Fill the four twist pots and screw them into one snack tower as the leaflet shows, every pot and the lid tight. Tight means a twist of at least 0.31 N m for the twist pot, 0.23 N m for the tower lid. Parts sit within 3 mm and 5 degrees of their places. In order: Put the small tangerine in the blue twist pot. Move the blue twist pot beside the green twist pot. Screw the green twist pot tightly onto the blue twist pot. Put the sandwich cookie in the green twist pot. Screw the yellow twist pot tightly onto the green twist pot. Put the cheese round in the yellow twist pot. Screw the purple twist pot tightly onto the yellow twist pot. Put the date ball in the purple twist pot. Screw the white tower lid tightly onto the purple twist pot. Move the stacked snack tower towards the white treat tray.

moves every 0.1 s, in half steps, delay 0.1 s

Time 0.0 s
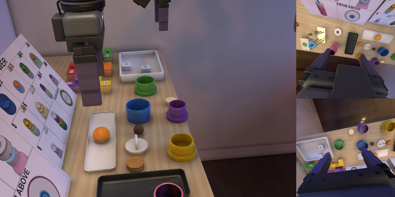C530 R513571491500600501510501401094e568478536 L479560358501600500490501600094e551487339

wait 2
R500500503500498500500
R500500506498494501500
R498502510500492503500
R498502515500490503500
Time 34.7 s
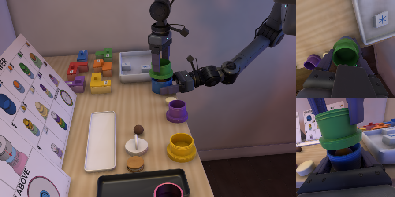C530 R509635507402508481481499598081e635603560 L513618507501600499544501590073e514521439

L502506499
hold
L500500500
hold
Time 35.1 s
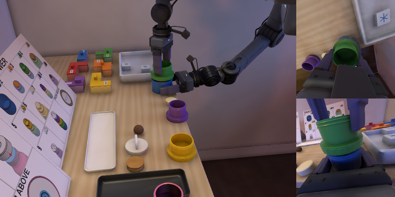C530 R509635507402508481481499598081e635603560 L513619507501600499544501590073e514522439

hold
L500502500
L499504498
L499506498
L499506498
L499506498
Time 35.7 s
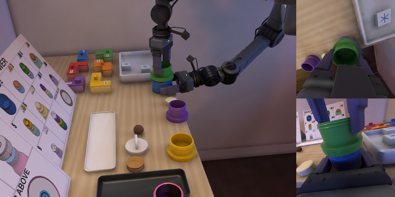C530 R509635507402508481481499598081e635603560 L513620507501600499544501590073e514522439

L499504498
hold
hold
L499502498
L499504498
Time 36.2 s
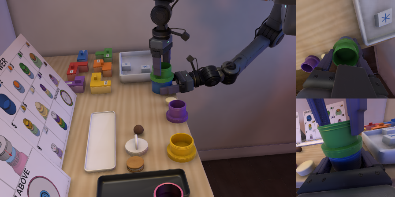C530 R509635507402508481481499598081e635603560 L513621507501600499544501590073e514523439

L500508500
L500510500
L499508498
L497506500
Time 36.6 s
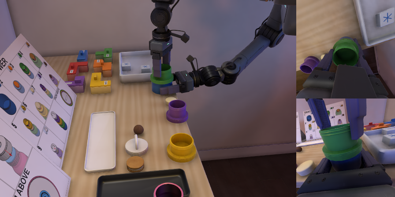C530 R509635506402508481481499598081e635603560 L513622507501600499544500590073e514524439

L499506498
L499508498
hold
hold
L497508497500528500500
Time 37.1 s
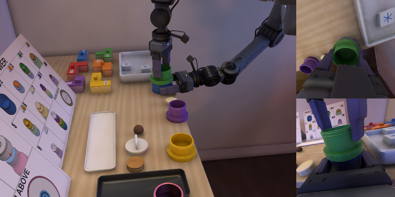C530 R508635506402508481481500598081e635603560 L513623507501600499545501590073e514524439

L497506497500558500500e503484503
L497506497500568503500
L499506498500568503500
L499506498498568501500
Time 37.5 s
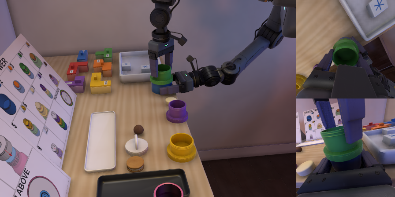C530 R508635507402508481481500598081e635605561 L512623507501600499572500569073e514522440

L499506498498568501500e506478510
L499506496498570501500
L499506496498570501500
L497506497498568501500
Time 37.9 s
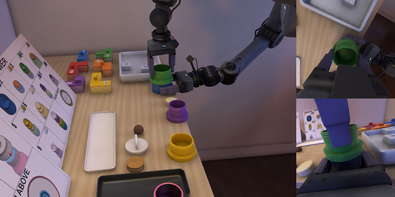C530 R508635507402508481481500598081e635604560 L512623507500600499597500524073e515517441

L497508497498568501500e509480513
L497508497498568501500
L497508497498568501500
L496508498500570503500
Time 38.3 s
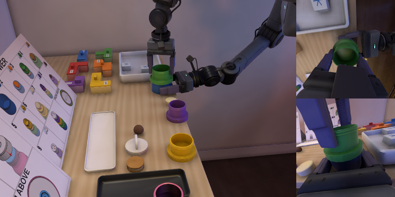C530 R508635507402508481481500598081e635604560 L512623508500600499596500472073e517513443

L496508498500568503500e513480515
L496508498498568501500e508490512
L496508498498568501500
L496508498501568502500e498504501
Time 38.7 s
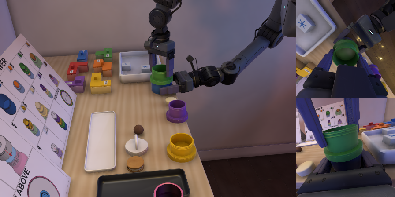C530 R508635507402508481481500598081e634604560 L512623508499600500569500428073e518509446

L496506498501568502500e497508497
L496506498500570503500
L497506500500570503500e501504504
L497506500500568500500
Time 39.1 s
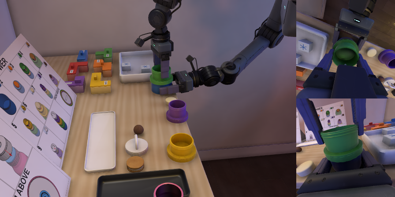C530 R508635507402508481481500598081e634604560 L513623508499600501524501403073e519509446

L497506500500568500500e498508501
L499506498500568503500
L499506498500568503500e501502502
L499506498500568500500
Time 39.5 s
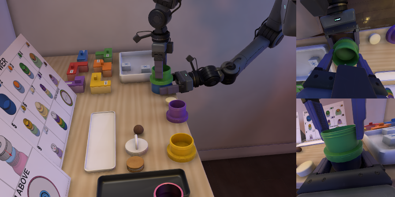C530 R508635507402508481481500598081e634604560 L513624508499600501472501404073e519509446

L499504498500568500500e498504501
L499504498498570501500e498506501
L499504498498568501497e498506501
L499504498498568501500e501504502
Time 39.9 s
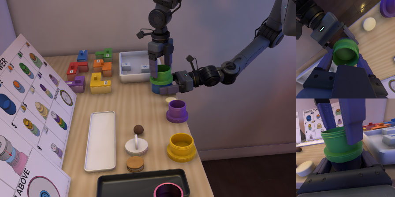C530 R508635507402508481481500598081e634604560 L513624508500600502428501431073e519509446

L499504498500564500500
L499504498500540500500
L499504498498514501500
hold
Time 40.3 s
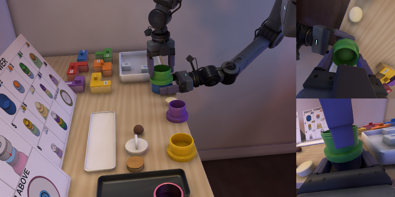C530 R508635507402508481481499598081e635604561 L514624508501600502406502467073e519509446

hold
hold
hold
L499504498500528500500e496510498
L499504498500554500500
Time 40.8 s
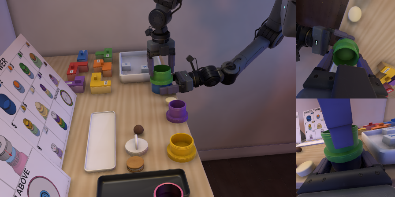C530 R508635507402508481481500598081e635604561 L514624508501600502404501471073e519508447

L500504500500562503500e501502504
L500504500500562503500
L499504498500562500500e498506501
L499502498500564500500e496508498
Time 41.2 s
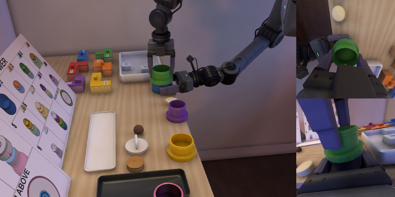C530 R508635507402508481481500598081e635604560 L514624507502600501403501523073e519509447

L497502500498564501500
L497502500498562501500e501502502
L497502500501562502500
L499502498501562502500e500500500
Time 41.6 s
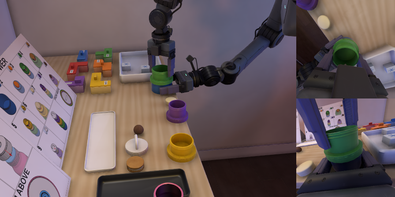C530 R508635507402508481481499598081e635604560 L513624507502600500421501561073e519509447

L500504500500562500500e500504500
L500504500500562500500
L500504500501564502500
L499504498501564502500
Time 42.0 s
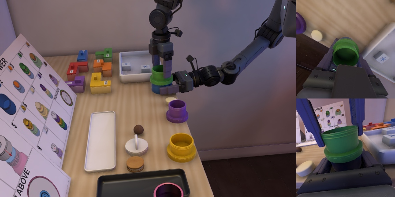C530 R508635507402508481481499598081e635604561 L513624507502600500463501593073e520507448

L499502498500562500500
L500502500500558500500
L500502500498536501500
hold
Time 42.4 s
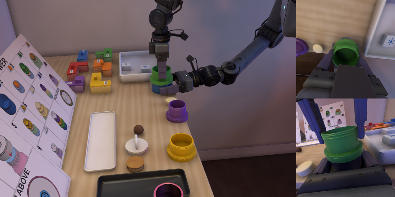C530 R508635507402508481481500598081e635604561 L513624507502600499500501600073e522505449

L499502498500502500500
hold
hold
L500502500498500501511
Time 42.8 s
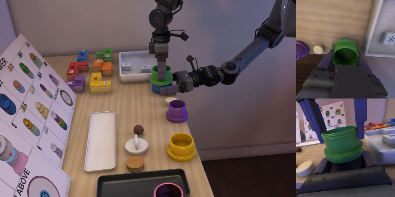C530 R508635507402508482481500598081e635604561 L513624507502600499502501600073e522504450

hold
hold
hold
L500502500500494500500
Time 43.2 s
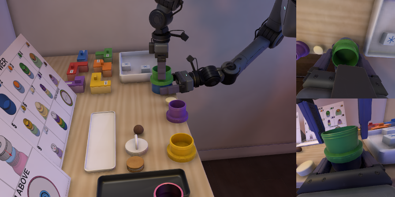C530 R508635507402508481481499598081e635604561 L513624507501600499502501600084e523504450

L500500500500462500500
L500498500500428500500
L500500500500412500500
L500500500500410500500
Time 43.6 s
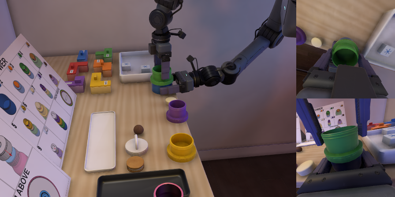C530 R509635507402508481481499598081e635604561 L513624507502600500465501594084e521507448

L501500502500410500500
L498500501500410500500
L499500498500410500500
L499502498500412500500
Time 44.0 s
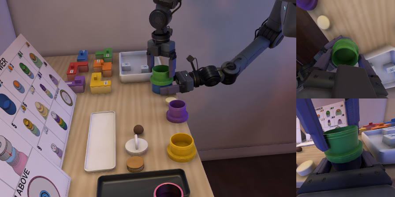C530 R509635507402508481481499598081e635604561 L513624507502600501413501549084e517513445

L500502500500412500500
L500500500500410500500
L500498500498410501500
L498500501498410501500
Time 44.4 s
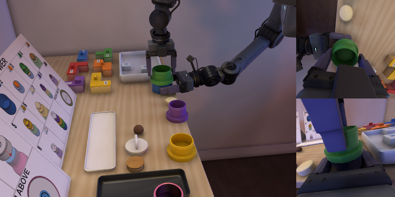C530 R509635507402508481481499598081e635604561 L514624507501600501402501482084e515519442

L500502500500410500500
L499502498500410500500e495520491
Re500496500 L499500498500412500500e498510494
L500500500500412500500e499502498
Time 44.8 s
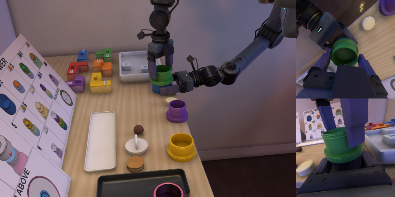C530 R509635507402508481481500598081e635604561 L513624508500600501437501423084e514525440

Re502496499 L500500500500410500500e500500500
L500500500500416500500e500498500
Re501504502 L500500500500450500500
L498500501500484500500e501496502
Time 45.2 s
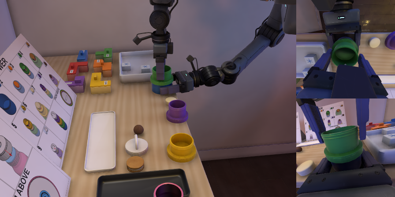C530 R509635507402508481481499598081e635602560 L513624508499600501495501400084e514525439

hold
hold
hold
L500500500500500500497
hold
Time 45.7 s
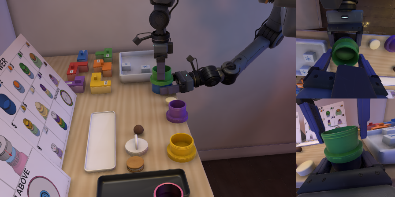C530 R508635507402508481481499598081e635604561 L513624508499600501498501400084e514525440

hold
hold
hold
L502500499500500500497
hold
